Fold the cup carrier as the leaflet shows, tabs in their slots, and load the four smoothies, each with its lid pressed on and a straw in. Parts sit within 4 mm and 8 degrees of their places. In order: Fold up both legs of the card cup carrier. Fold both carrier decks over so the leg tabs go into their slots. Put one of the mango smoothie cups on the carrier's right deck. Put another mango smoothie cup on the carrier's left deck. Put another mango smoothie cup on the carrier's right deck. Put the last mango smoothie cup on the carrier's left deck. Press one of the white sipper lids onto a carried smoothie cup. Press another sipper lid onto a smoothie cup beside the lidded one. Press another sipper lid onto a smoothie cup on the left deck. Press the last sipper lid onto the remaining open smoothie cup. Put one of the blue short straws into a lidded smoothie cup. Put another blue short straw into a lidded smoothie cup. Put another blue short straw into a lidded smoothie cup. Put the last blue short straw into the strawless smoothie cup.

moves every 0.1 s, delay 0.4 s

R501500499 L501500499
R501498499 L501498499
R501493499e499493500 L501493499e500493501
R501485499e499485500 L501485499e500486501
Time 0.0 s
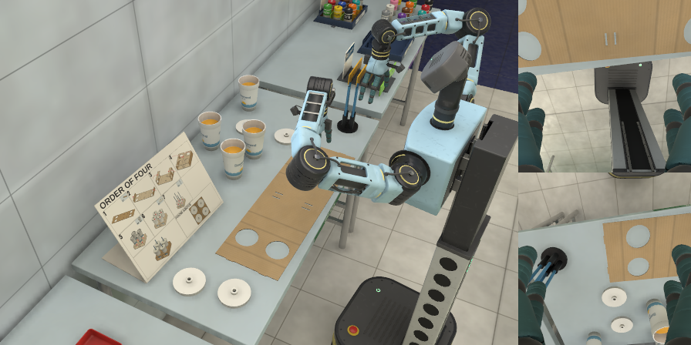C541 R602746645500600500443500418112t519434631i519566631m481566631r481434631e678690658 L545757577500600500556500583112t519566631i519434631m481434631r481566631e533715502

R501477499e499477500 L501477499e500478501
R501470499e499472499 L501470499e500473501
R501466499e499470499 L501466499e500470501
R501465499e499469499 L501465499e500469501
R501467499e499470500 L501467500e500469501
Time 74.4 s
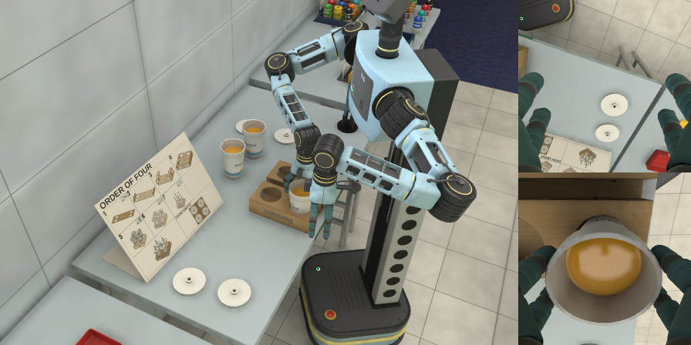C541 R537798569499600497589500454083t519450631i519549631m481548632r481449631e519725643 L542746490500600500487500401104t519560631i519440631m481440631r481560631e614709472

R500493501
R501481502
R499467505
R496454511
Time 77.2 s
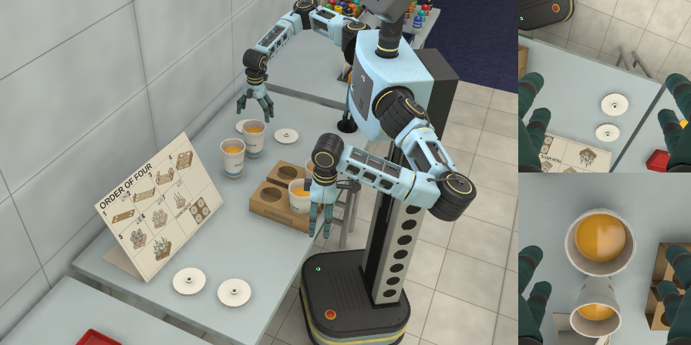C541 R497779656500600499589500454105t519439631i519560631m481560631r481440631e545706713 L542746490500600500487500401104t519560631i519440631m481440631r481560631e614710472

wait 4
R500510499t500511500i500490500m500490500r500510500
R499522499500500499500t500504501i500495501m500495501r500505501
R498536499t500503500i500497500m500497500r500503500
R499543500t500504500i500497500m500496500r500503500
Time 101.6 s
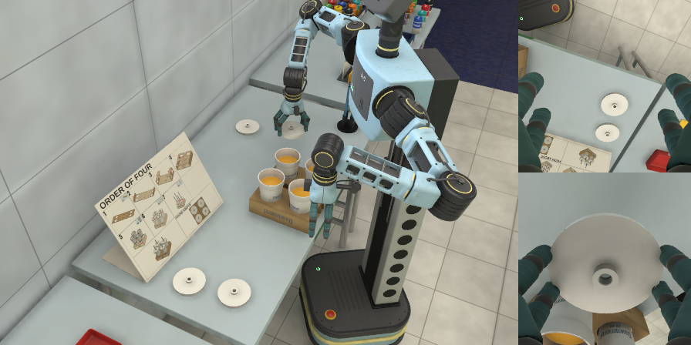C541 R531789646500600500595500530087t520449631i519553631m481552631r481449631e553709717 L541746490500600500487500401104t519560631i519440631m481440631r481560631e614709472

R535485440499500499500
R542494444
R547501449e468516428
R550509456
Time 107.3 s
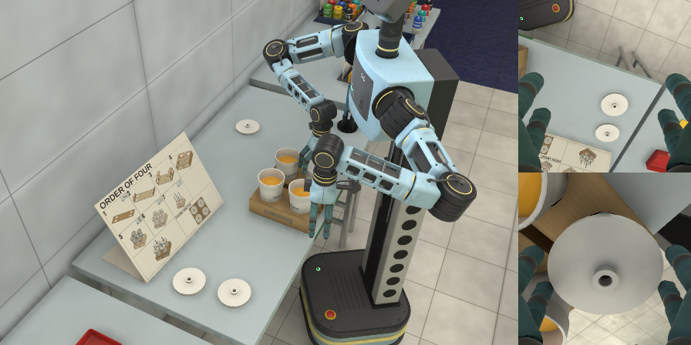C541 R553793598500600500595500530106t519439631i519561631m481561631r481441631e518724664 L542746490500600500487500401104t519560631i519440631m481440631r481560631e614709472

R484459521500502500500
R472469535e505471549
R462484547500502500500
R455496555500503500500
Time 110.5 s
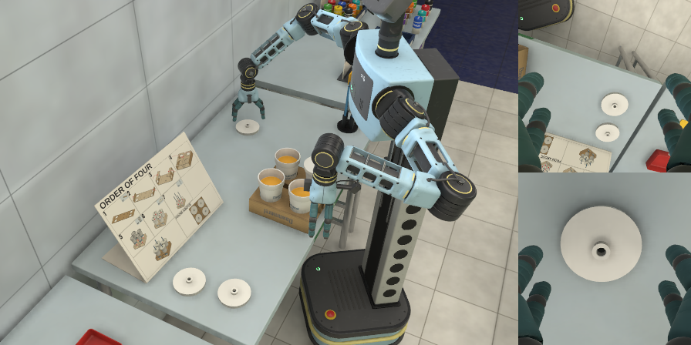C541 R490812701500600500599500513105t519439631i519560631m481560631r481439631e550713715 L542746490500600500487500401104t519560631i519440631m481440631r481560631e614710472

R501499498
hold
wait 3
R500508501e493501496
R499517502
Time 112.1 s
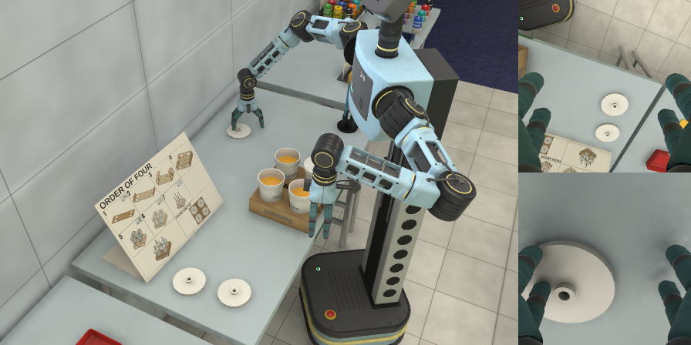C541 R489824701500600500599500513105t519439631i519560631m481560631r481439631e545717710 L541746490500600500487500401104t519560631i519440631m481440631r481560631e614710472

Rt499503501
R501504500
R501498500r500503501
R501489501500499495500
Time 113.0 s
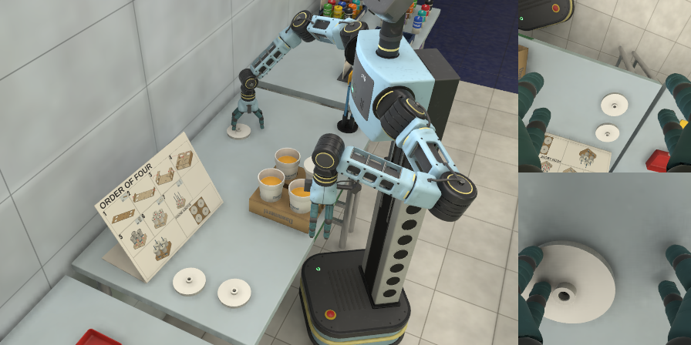C541 R489824701498600500599502513104t518440631i519560631m481560631r481440631e545717711 L542746490500600500487500401104t519560631i519440631m481440631r481560631e614709472

hold
hold
hold
hold
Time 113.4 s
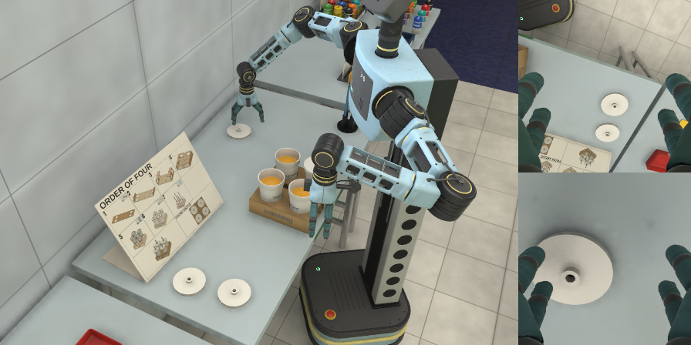C541 R489816701502600500599498513104t518440632i519560631m481560631r481441631e547714713 L542746490500600500487500401104t519560631i519440631m481440631r481560631e614710472

R501499500
R500499499
R495498495500500501500
R489497490
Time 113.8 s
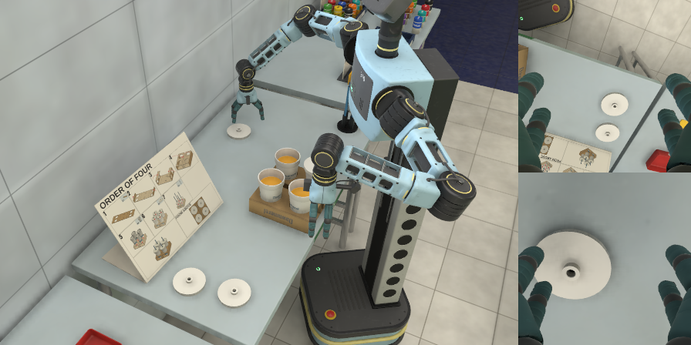C541 R489814701503600500599497514104t518440631i519560631m481560631r481440631e548713713 L541746490500600500487500401104t519560631i519440631m481440631r481560631e614709472

R483496485500500502500
R479496482500500502500
R480496482500500502500
R484496485500500502500
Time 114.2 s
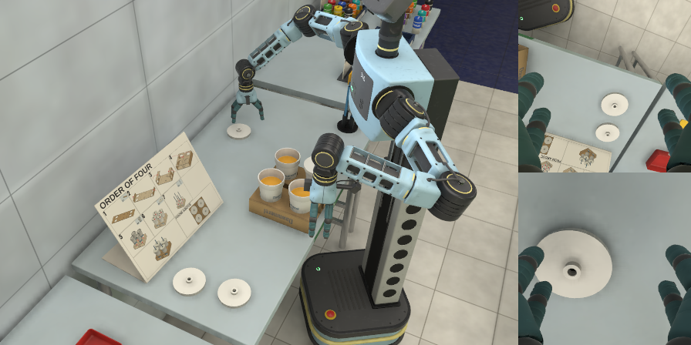C541 R488814700503600500599497514104t518440631i519560631m481560631r481440631e547713713 L542746490500600500487500401104t519560631i519440631m481440631r481560631e614710472

R490497490
hold
hold
hold
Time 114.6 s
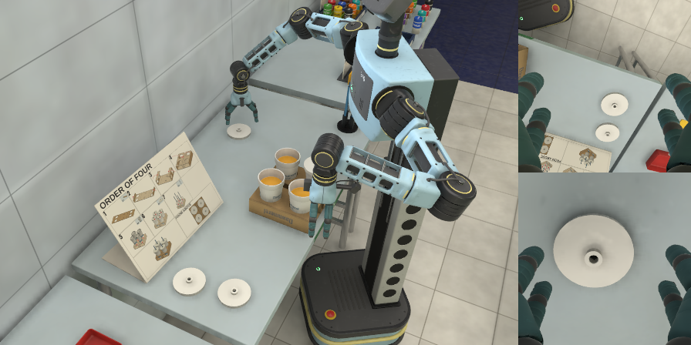C541 R482813695501600500599499514104t518440631i519560631m481560631r481440631e543714710 L541746490500600500487500401104t519560631i519440631m481440631r481560631e614709472

hold
R501508500
R500518500501500500500
R501528500
R501534500
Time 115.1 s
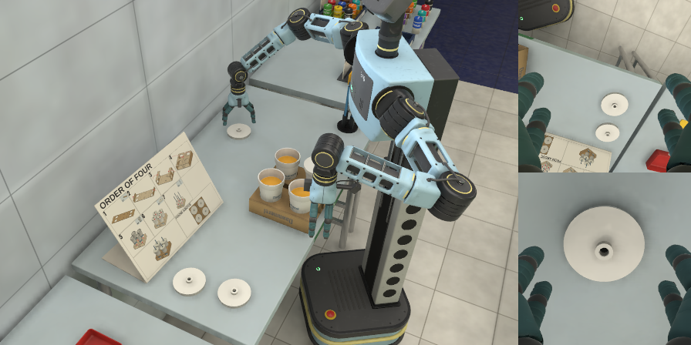C541 R480812693500600500599500514104t518440631i519560631m481560631r481440631e542715709 L542746490500600500487500401104t519560631i519440631m481440631r481560631e614710472

R501532500
R501527500500500501500
R501517500
hold
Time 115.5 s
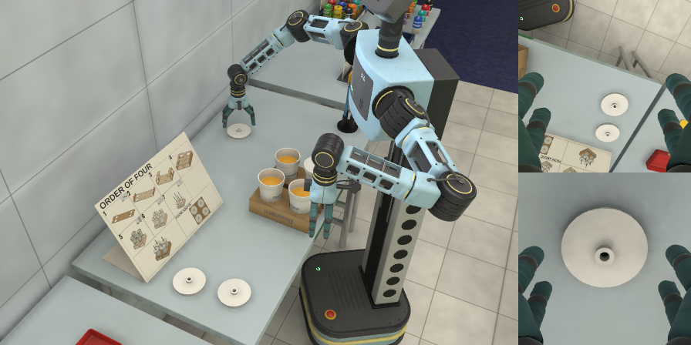C541 R480817693500600500599500514104t518440631i519560631m481560631r481440631e540717707 L542746490500600500487500401104t519560631i519440631m481440631r481560631e614710472

hold
R501500501
hold
hold
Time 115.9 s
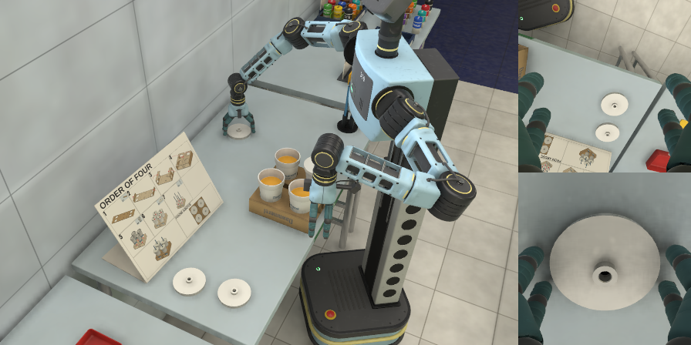C541 R480826693500600500599500514104t518440631i519560631m481560631r481440631e538722704 L541746490500600500487500401104t519560631i519440631m481440631r481560631e614710472

hold
Rt500504500i500495500m500494500r500504500
hold
Rt500504500i500495500r500504500
Rt500504500i500495500m500495500r500504500
Rt500504500i500495500m500495500r500504500
Rt500501500i500495500m500499500r500499500
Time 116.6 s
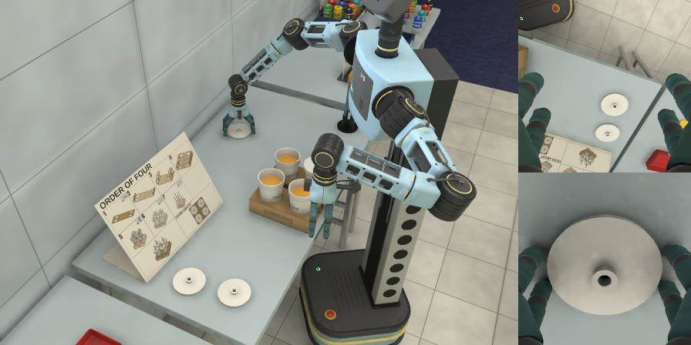C541 R480826693500600500599500514103t518441631i519559631m481559631r481441631e538722703 L541746490500600500487500401104t519560631i519440631m481440631r481560631e614710472

Rt500504500i500493501m500492501r500507501
Rt500514501i500479501m500477501r500522501
Rt500523501i500466499m500464499r500537499
Rt500524500i500463497m500462497r500538498
R501498500
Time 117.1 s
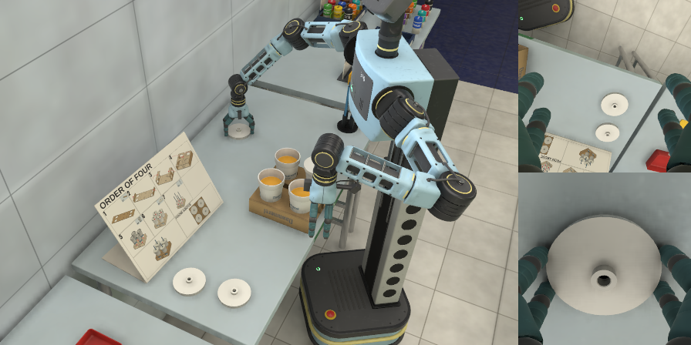C541 R480826693500600500599500514092t518445631i519553631m481554631r481445631e538722703 L541746490500600500487500401104t519560631i519440631m481440631r481560631e614710472

R501488500i500464497e501490504
R502475498
R505461491500499500500
R510453480500498500500
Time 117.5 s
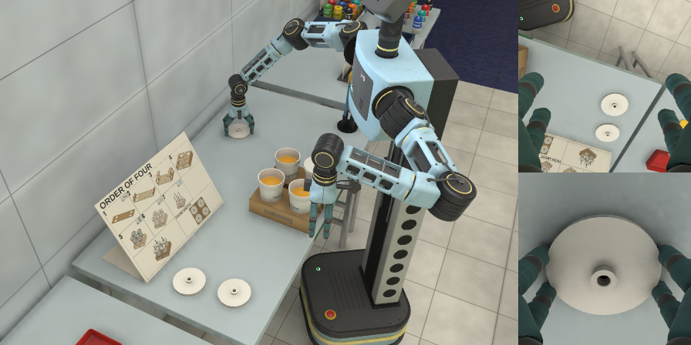C541 R480826693500600500599500514088t519448631i519551631m481551631r481447631e538722703 L541746490500600500487500401104t519560631i519440631m481440631r481560631e614710472

R517453465500497500500
R523458453500496499500
R527463444
R529466441499497499500
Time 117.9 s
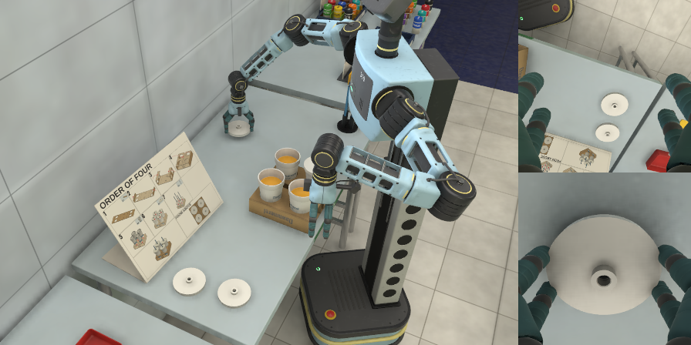C541 R480821693499600501599500514087t519448631i519551631m481551631r481447631e539718706 L541746490500600500487500401104t519560631i519440631m481440631r481560631e614710472

R530468439499497499500
R530468439499496499500
R530469439499496499500e489491493
R530469438500496499500
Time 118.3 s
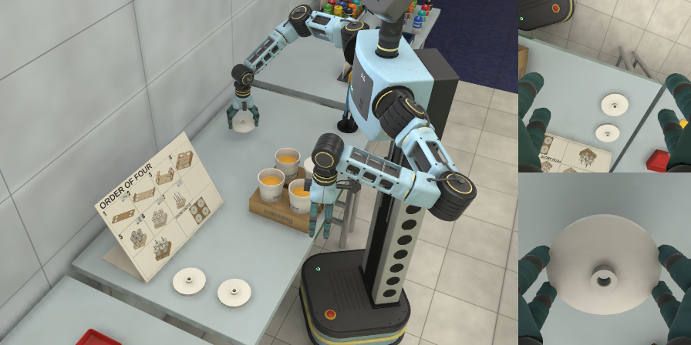C541 R486807680499600501599501517087t519448631i519551631m481551631r481447632e543712711 L542746490500600500487500401104t519560631i519440631m481440631r481560631e614710472

R531471437500496499500
R531473437500496499500
R531475437499496499500
R532477436499496499500
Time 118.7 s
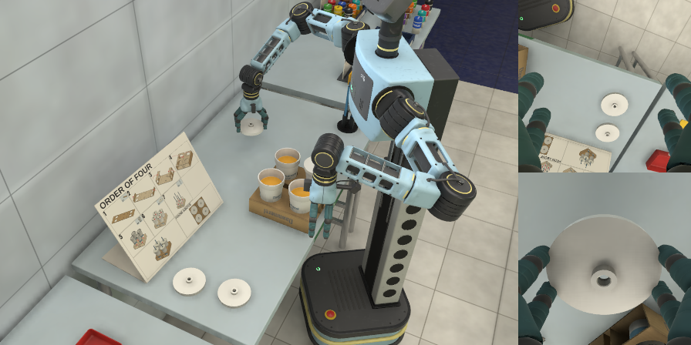C541 R494797661499600500598501521087t519448631i519551631m481551631r481447632e543709711 L542746490500600500487500401104t519560631i519440631m481440631r481560631e614709472

R532481436499496500500
R532484436e466498457
R531488438499497500500e468500455
R529492442499497499500
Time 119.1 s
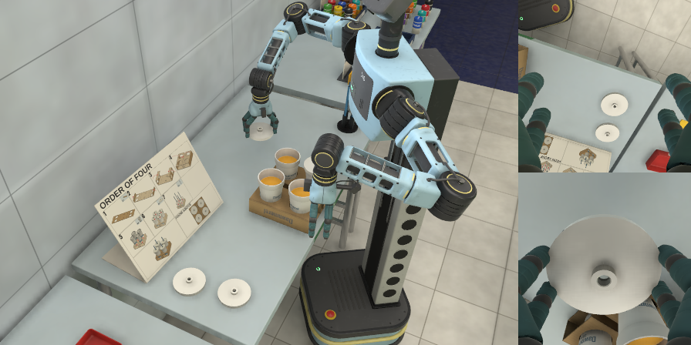C541 R503789642499600501597500525087t519448631i519551631m481551631r481447632e536708705 L541746490500600500487500401104t519560631i519440631m481440631r481560631e614709472

R524496453
R519499464499498499500
R512500478
R507500490
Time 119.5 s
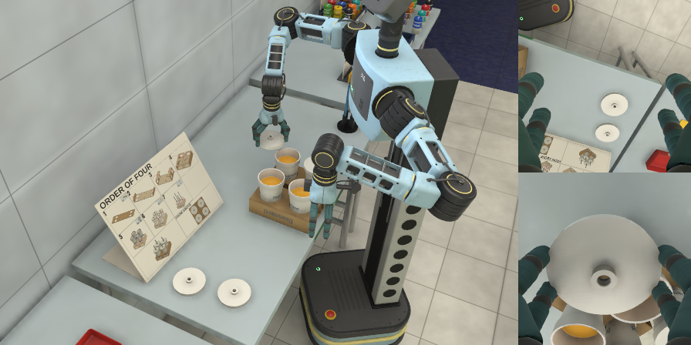C541 R512783622499600500596501528087t519448631i519551631m481551631r481447632e526707694 L542746490500600500487500401104t519560631i519440631m481440631r481560631e614709472

hold
hold
hold
hold
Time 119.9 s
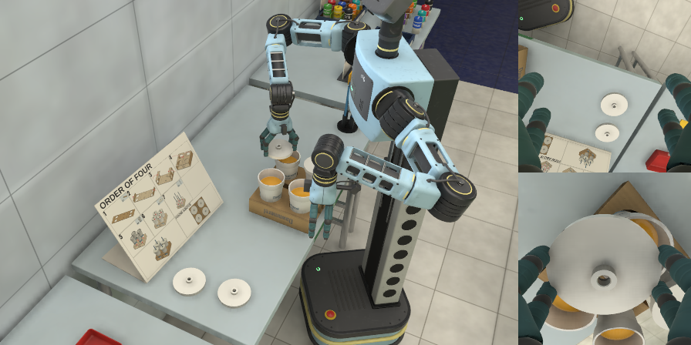C541 R519783608500600500595500530087t519448631i519551631m481551631r481447632e520709682 L541746490500600500487500401104t519560631i519440631m481440631r481560631e614709472

hold
hold
R501500502
hold
hold
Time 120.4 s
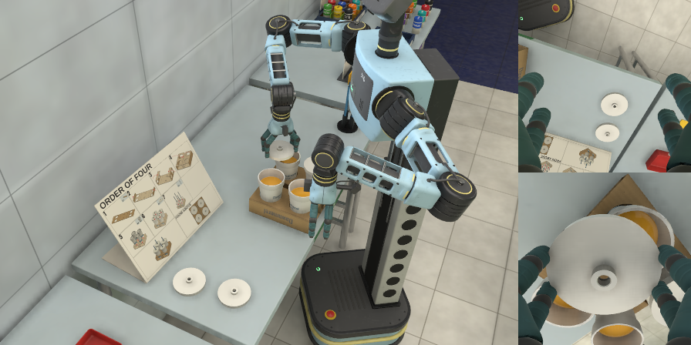C541 R519783607500600500595500530087t519448631i519551631m481551631r481447632e520709682 L542746490500600500487500401104t519560631i519440631m481440631r481560631e614709472

R507501505i501464497m501463497r501537498
R513503509i501464497m501463497r501537498
R520508512i501464497m501463497r501537498
R523511513i501464497m501463497r501537498
R519514511501500500500i501464497m501463497r501537498
R512515507i501464497m501463497r501537498
